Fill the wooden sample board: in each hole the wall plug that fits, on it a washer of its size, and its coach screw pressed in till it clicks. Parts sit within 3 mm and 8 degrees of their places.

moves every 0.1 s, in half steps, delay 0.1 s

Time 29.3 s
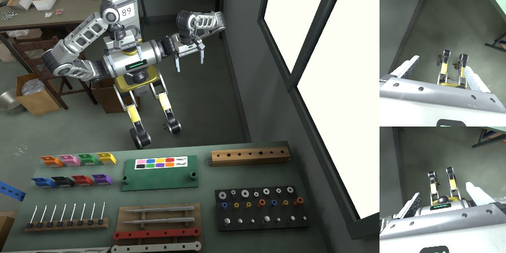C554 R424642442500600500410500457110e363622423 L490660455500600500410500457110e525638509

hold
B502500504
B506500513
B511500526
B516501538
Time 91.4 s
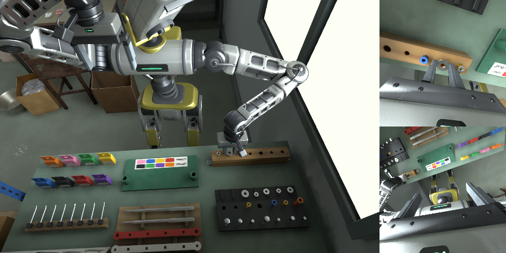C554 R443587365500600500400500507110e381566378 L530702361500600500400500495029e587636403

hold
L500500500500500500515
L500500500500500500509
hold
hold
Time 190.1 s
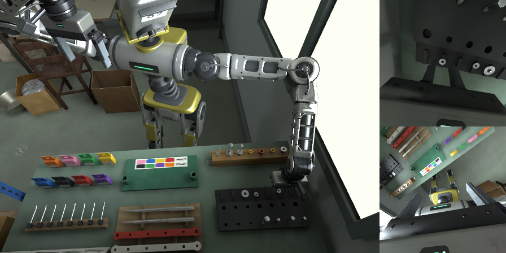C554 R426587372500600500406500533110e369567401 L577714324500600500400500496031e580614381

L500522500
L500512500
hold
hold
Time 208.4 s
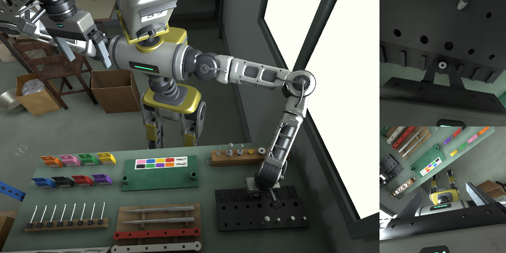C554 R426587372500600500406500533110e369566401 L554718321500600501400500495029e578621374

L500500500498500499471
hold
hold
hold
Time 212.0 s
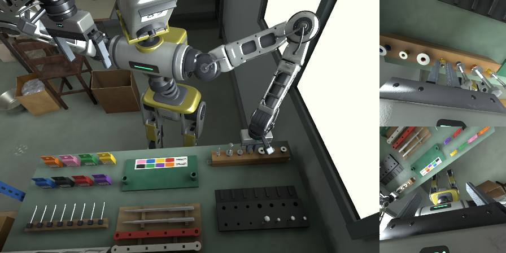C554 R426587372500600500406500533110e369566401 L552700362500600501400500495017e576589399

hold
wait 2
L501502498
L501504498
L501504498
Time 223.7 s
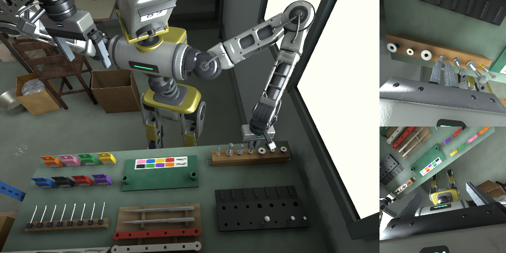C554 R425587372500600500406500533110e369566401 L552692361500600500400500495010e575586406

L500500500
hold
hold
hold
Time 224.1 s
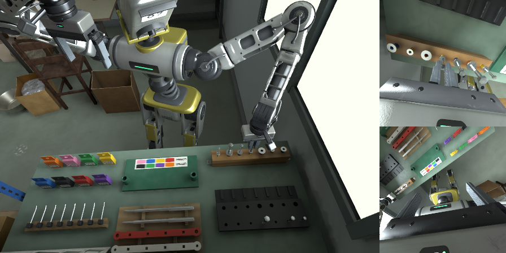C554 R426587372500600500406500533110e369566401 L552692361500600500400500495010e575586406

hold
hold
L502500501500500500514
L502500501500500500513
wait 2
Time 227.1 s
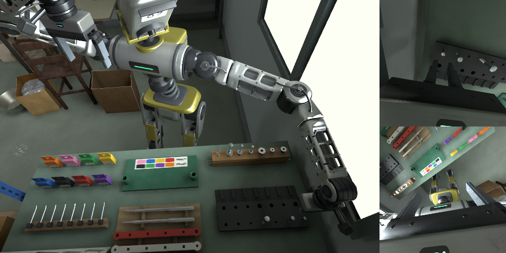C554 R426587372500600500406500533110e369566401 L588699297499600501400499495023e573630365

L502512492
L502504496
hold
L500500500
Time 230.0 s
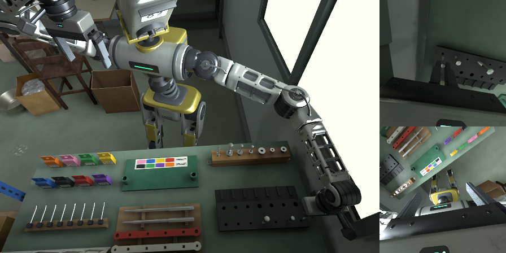C554 R426587372500600500406500533110e369566401 L589692296500600500400500496010e575626368

L490456559
L485472570
L481488575e518436566
L480498577e511442562
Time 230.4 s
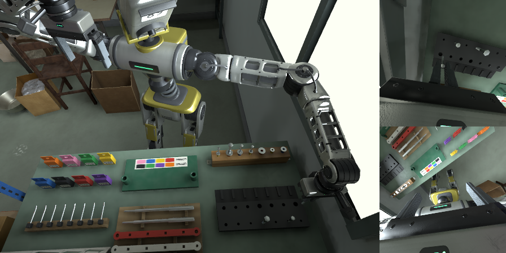C554 R426587372500600500406500533110e369566401 L587684307501600500400501496010e579614378

L480502577
L481502579502498501500
L480500577
L480498577
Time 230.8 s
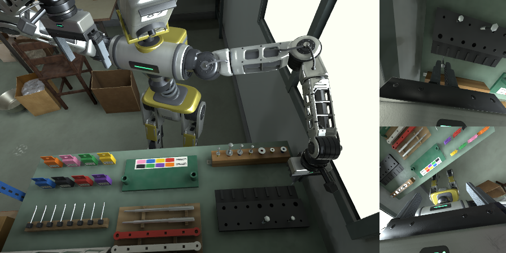C554 R426587372500600500406500533110e369566401 L582684324501600500400501496010e580602391

L482500576
L482500576
L482500576
L485502575
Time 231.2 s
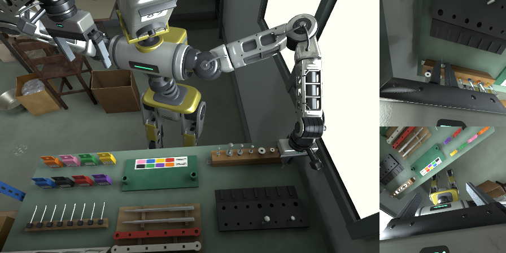C554 R426587372500600500406500533110e369566401 L578684341500600500400500495010e578592403

L489504570
L494504561
L497504549
L498506537
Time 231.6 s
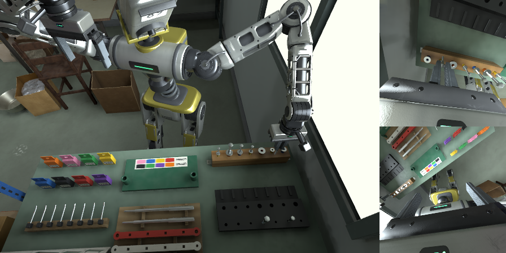C554 R426587372500600500406500533110e369566401 L575685356500600500400500495010e574586414

L500504524
L500502515
hold
hold
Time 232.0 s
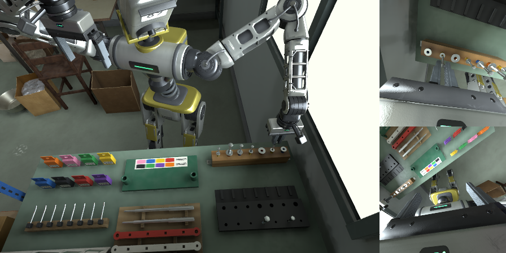C554 R426587372500600500406500533110e369566401 L575685363500600500400500495010e572584418

hold
hold
L503502499
L504504497
L504504497
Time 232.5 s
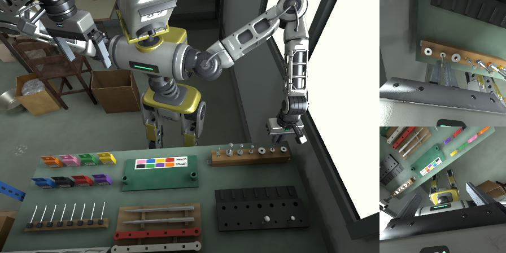C554 R426587372500600500406500533110e369566401 L575686362500600500400500495010e572584417

L501504498
L501504498
L500504500
L500506500
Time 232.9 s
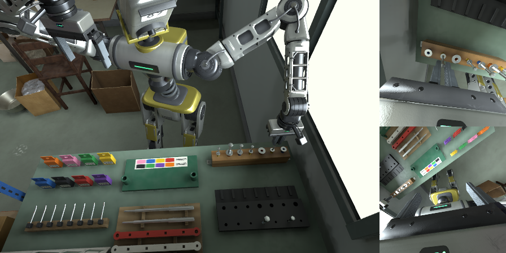C554 R426587372500600500406500533110e369566401 L576687362500600500400500495010e573585417

L500506500
L500506500
L500506500
L500506500
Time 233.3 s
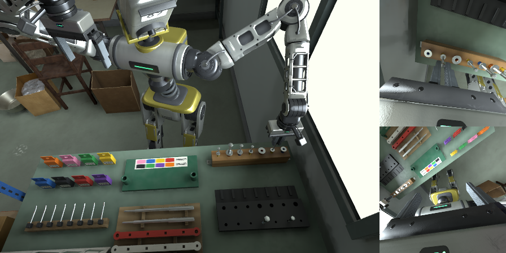C554 R426587372500600500406500533110e369566401 L575688362500600500400500495010e573585416

L500506500
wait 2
L500500500
hold
L500502500
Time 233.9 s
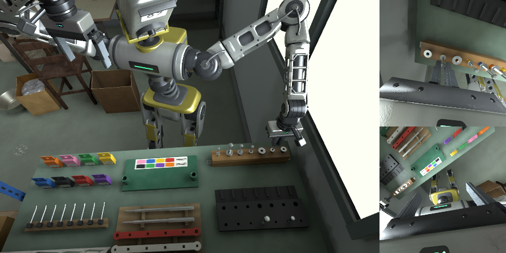C554 R426587372500600500406500533110e369566401 L575689362500600500400500495010e574585415

L498504499
L498506499
L500508500
L500510500
L500510500
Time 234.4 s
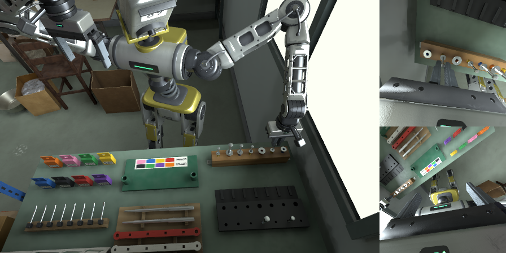C554 R426587372500600500406500533110e369566401 L575690362500600500400500495010e574586415

L500510500
L500512500
L500514500
L499516502
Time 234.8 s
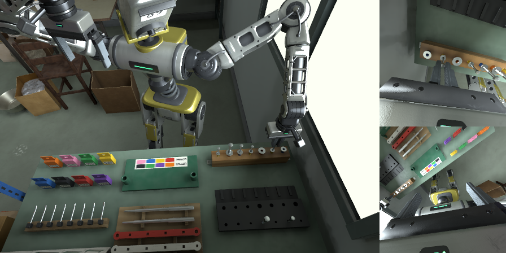C554 R425587372500600500406500533110e369566401 L575690362500600500400500495010e574586414

L499516502
L500516500
L500518500
L502500501
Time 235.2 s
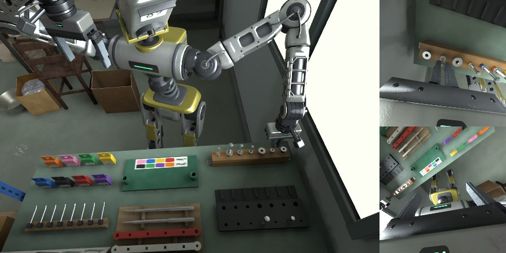C554 R425587372500600500406500533110e369566401 L575692362500600500400500495011e575587413

hold
hold
hold
hold
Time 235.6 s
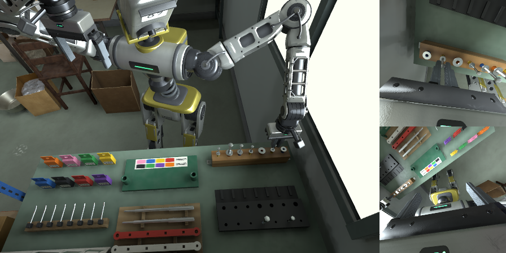C554 R426587372500600500406500533110e369566401 L575692362500600500400500495010e574587414

hold
L498500499500500500515
L498500499500500500514
L500500500
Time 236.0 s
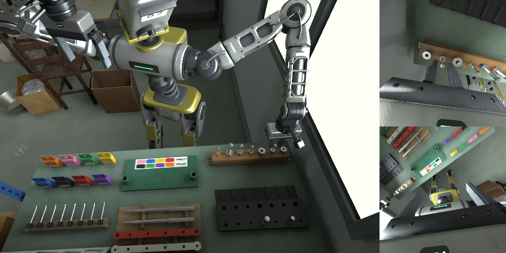C554 R426587372500600500406500533110e369566401 L575692362500600500400500495025e574587414

hold
L500496500
L501488498
L500482491
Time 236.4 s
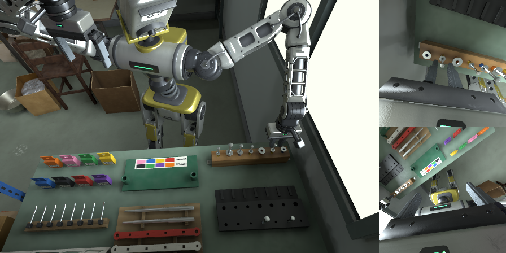C554 R426587372500600500406500533110e369566401 L575691362500600500400500495024e574586414

L500482476
L501488456
L500496438
L502502428
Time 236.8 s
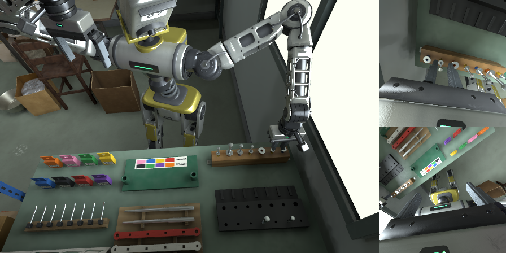C554 R426587372500600500406500533110e369566401 L575688353500600500400500495024e576588409

L504506425
L502508424500500500503
L501508426
L502508426
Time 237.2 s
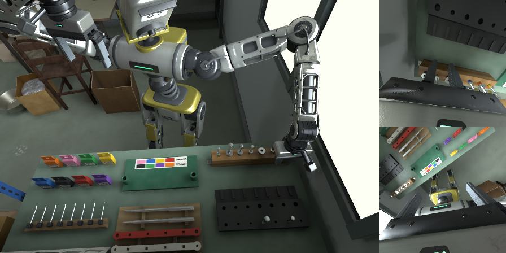C554 R426587372500600500406500533110e369566401 L576689338500600501400500495027e579594400

L502510426498500499500
L503510427
L503510427
L501510426
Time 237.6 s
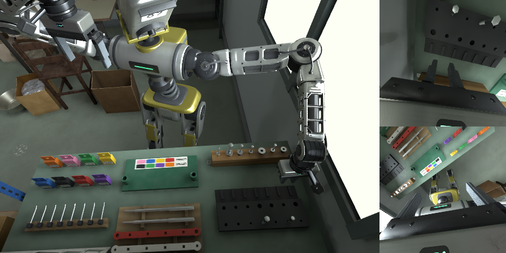C554 R426587372500600500406500533110e369566401 L577691322500600500400500495027e580604388

L501508426
L503510427
L502514428
L500520434
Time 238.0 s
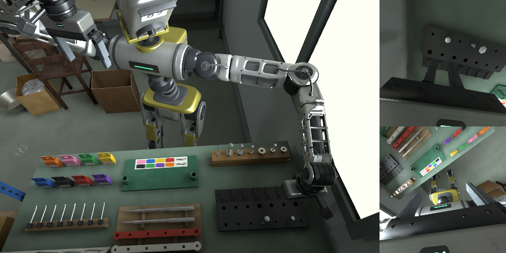C554 R426587372500600500406500533110e369566401 L577694304500600501400500495027e578621373

L499524449
L501524465
L501516478
L501510487
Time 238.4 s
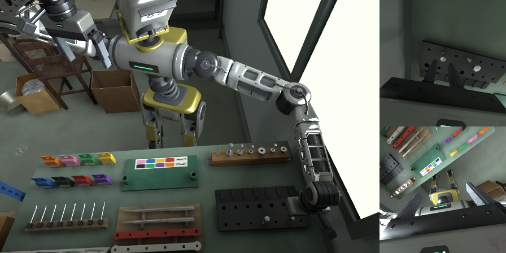C554 R426587372500600500406500533110e369566401 L577698295500600501400500495027e573629366

hold
hold
hold
L500504500
L501510498
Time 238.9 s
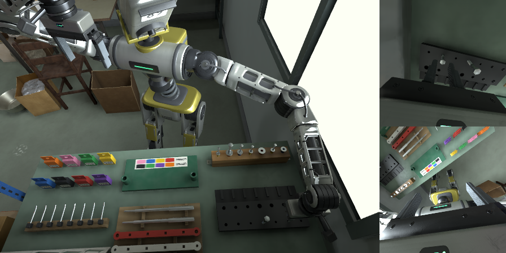C554 R426587372500600500406500533110e369566401 L578699294500600500400500495027e573629365

L501518498
L501522498
L499518497
L498510499
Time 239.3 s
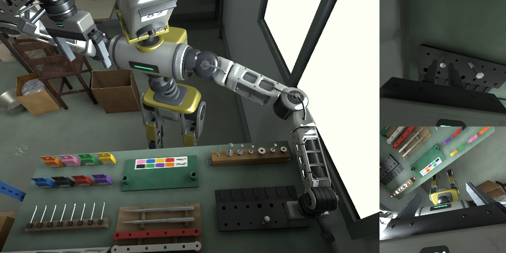C554 R426587372500600500406500533110e369566401 L578703294500600500400500495027e572631364

L500504500
hold
L500500500500500500473
hold
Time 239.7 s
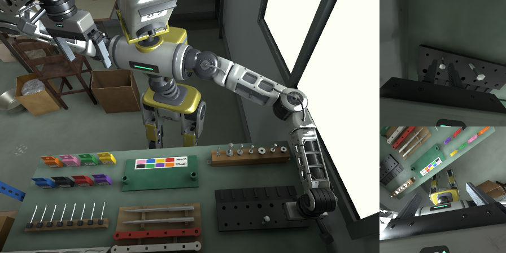C554 R426587372500600500406500533110e369566401 L578704294500600500400500495027e572632364

hold
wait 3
L500492500
L500484500
L500472500
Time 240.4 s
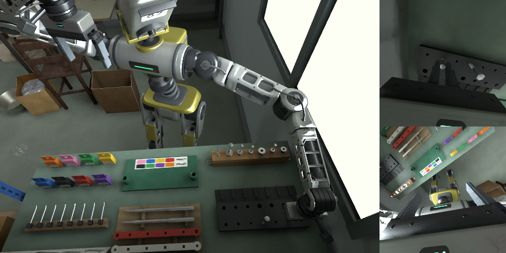C554 R426587372500600500406500533110e369566401 L577703294500600500400500495014e572631364

L500462500
L500450504
L499440511
L497438525
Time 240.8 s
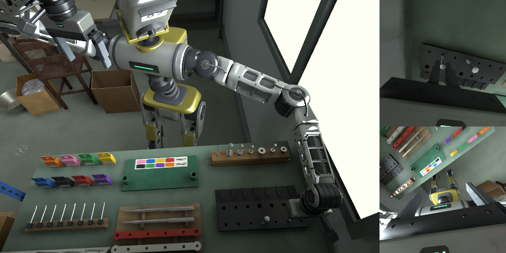C554 R426587372500600500406500533110e369566401 L578695294500600500400500495014e573628366

L496442542
L499460559
L505476571
L511490576e518442566
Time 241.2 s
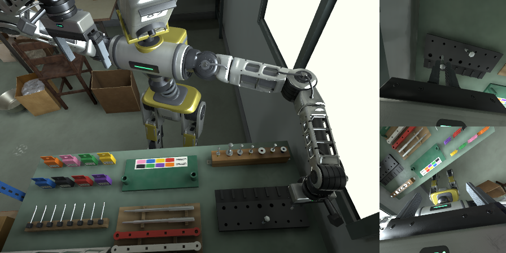C554 R426587372500600500406500533110e369566401 L577683303500600500400500495014e578618375

L516498576
L517500576
L519500577
L519500577
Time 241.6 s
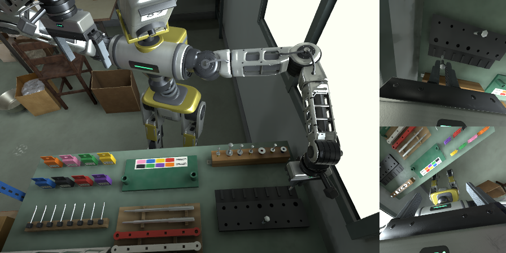C554 R426587372500600500406500533110e369566401 L581682322500600500400500495014e581603392

L519498577
L519498577
L519498577
L517500576
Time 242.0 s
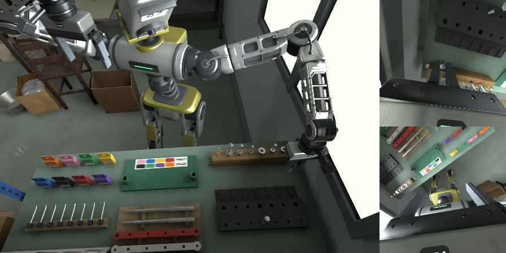C554 R426587372500600500406500533110e369566401 L585682339500600500400500495014e579595406

L514502575
L509504570
L504506562
L501504549
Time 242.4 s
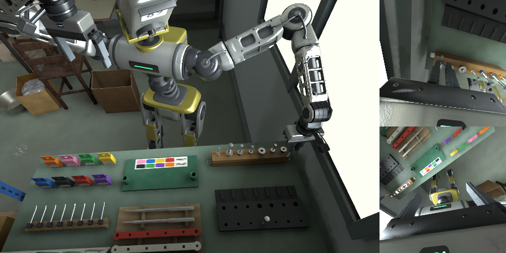C554 R426587372500600500406500533110e369566401 L587682353500600500400500495014e576591415

L499502539
L499502526
L500502515
hold
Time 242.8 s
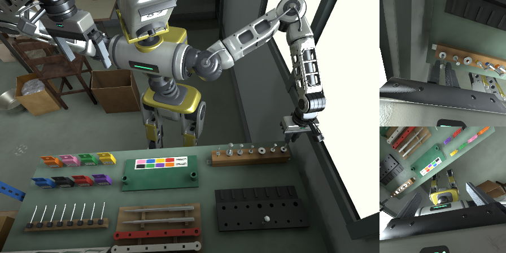C554 R426587372500600500406500533110e369566401 L587683362500600500400500495014e573588421

hold
hold
L498502499
L499502497
L498504495
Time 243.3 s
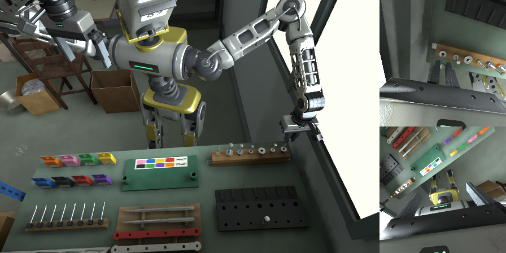C554 R426587372500600500406500533110e369566401 L587683363500600500400500495014e573588421

hold
L499504497
L500504500
L500506500
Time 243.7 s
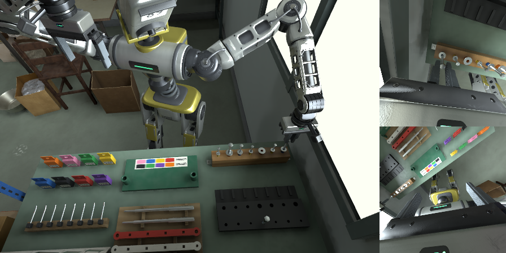C554 R426587372500600500406500533110e369566401 L587684362500600500400500495014e574588420

L500506500
L500506500
L500504500
L500504500
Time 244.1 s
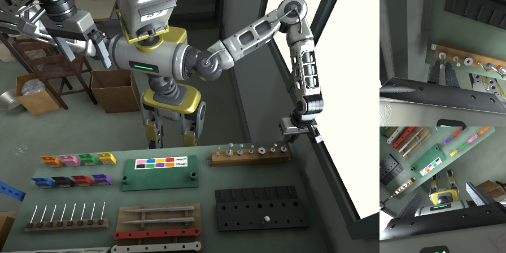C554 R426587372500600500406500533110e369566401 L587685362500600500400500495014e574589420

L500506500
hold
L500502500
hold
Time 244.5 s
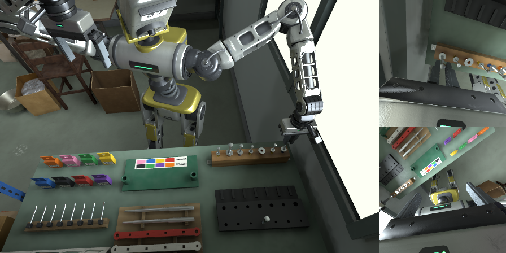C554 R426587372500600500406500533110e369566401 L587686362500600500400500495014e575589419

hold
L500502500
L501504498
L501506498
L500508500
L500510500
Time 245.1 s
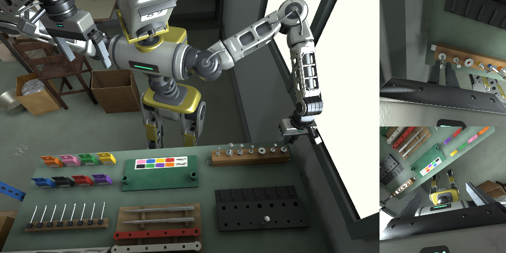C554 R426587372500600500406500533110e369566401 L587687362500600500400500495014e575590419

L500512500
L500512500
L500514500
L500518500
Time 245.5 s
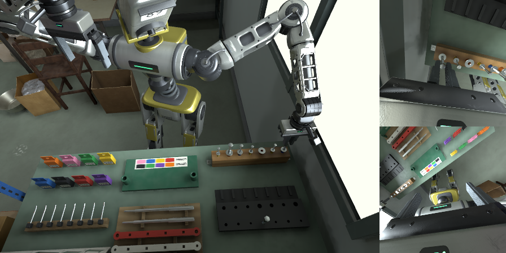C554 R425587372500600500406500533110e369566401 L587688362500600500400500495014e575590418

L500518500
L500516500
L500500500
hold
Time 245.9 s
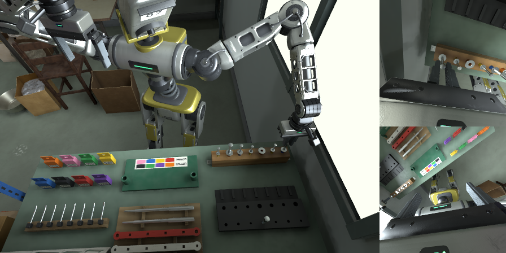C554 R425587372500600500406500533110e369566401 L587689362500600500400500495014e576590418

hold
L500500500
hold
hold
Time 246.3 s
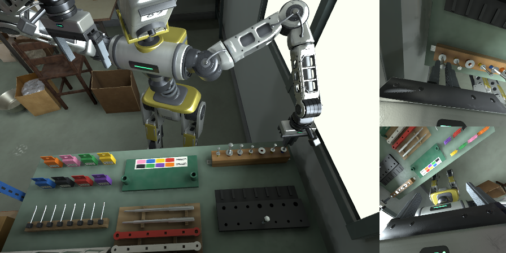C554 R426587372500600500406500533110e369566401 L587689362500600500400500495014e575590418

L500500500500500500514
hold
hold
hold
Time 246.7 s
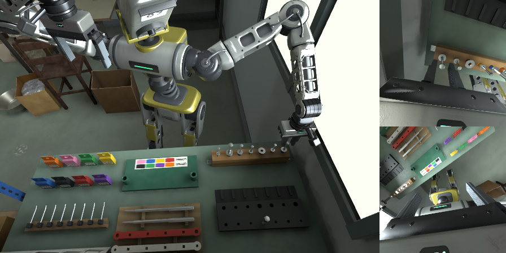C554 R426587372500600500406500533110e369566401 L587689362500600500400500495028e575590418

L500496500
L500488500
L501484489
L500484471
L500490452
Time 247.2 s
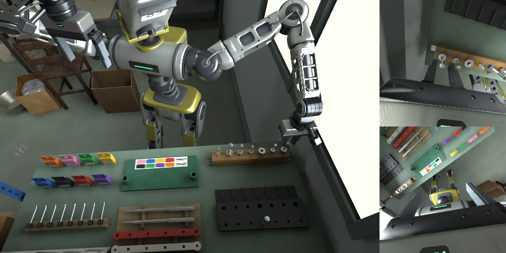C554 R426587372500600500406500533110e369566401 L587687361500600500400500495028e575590418

L496496437
L489502429
L477504430
L467506434500500500503
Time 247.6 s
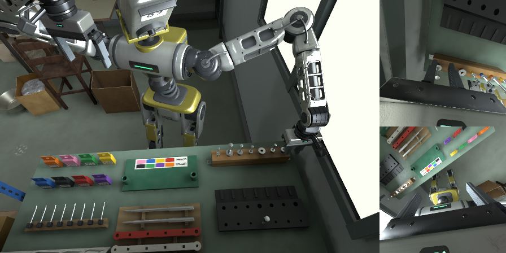C554 R426587372500600500406500533110e369566401 L585686346500600500400500495028e579594406

L462508436
L461510438
L458512439
L458512439
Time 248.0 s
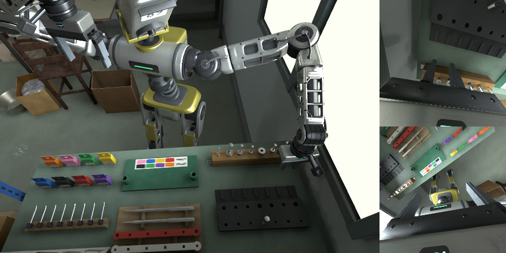C554 R426587372500600500406500533110e369566401 L578687334500600501400500495031e580599397

L458512439
L459510437
L457510436
L458512439
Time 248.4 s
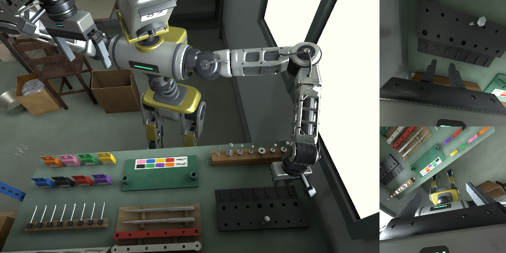C554 R426587372500600500406500533110e369566401 L569690320500600501400500495031e581608385

L458512439
L459512437
L461512438
L469514444
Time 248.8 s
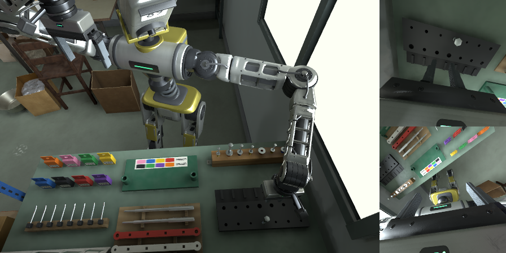C554 R426587372500600500406500533110e369566401 L558693304500600501400500495031e576623370

L482516454
L492514465
L497510479
L499506488
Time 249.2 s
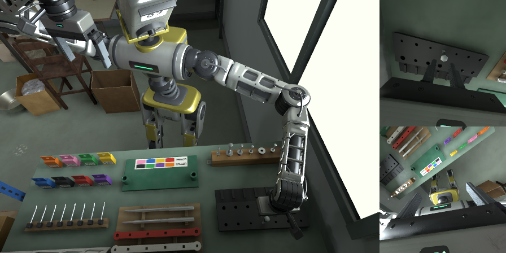C554 R426587372500600500406500533110e369566401 L555695295500600501400500495031e572629364

L500502496
hold
hold
hold
L501504498
